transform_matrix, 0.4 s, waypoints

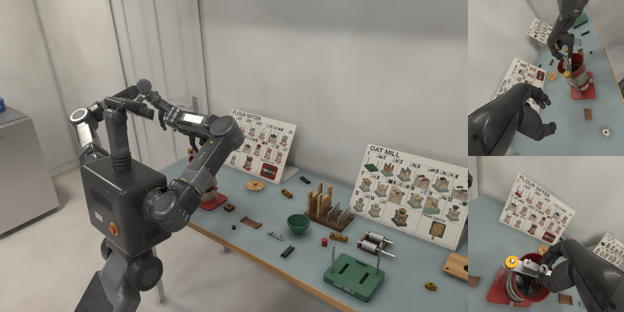R 447 126 261, 5 6 -100, 98 -17 4, 14, tips 14 32 124, 24 62 125, 5 61 125, -10 43 56, -22 42 51. L 456 345 306, 0 0 -100, -56 83 0, 36, tips 15 -21 125, 24 -72 126, 6 -72 125, -10 -40 66, -22 -39 60. Base. Camera -492 -1056 991, 62 64 -46, 70 -71 -6
right matrix: 0.169 0.984 0.052 0.447 0.983 -0.173 0.065 0.126 0.073 0.040 -0.997 0.261; gripper: 0.014; thumb: 0.014 0.032 0.124; index: 0.024 0.062 0.125; middle: 0.005 0.061 0.125; ring: -0.010 0.043 0.056; little: -0.022 0.042 0.051
left matrix: -0.828 -0.561 0.002 0.456 -0.561 0.828 0.004 0.345 -0.003 0.002 -1.000 0.306; gripper: 0.036; thumb: 0.015 -0.021 0.125; index: 0.024 -0.072 0.126; middle: 0.006 -0.072 0.125; ring: -0.010 -0.040 0.066; little: -0.022 -0.039 0.060
base: 0.000 0.000 0.000

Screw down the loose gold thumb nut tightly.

right matrix: 0.169 0.984 0.051 0.447 0.983 -0.172 0.065 0.126 0.072 0.039 -0.997 0.254; gripper: 0.000; thumb: 0.015 0.043 0.120; index: 0.023 0.055 0.123; middle: 0.005 0.057 0.123; ring: -0.010 0.043 0.055
left matrix: -0.828 -0.561 0.002 0.456 -0.561 0.828 0.004 0.345 -0.004 0.002 -1.000 0.306; index: 0.024 -0.071 0.126; little: -0.021 -0.039 0.059
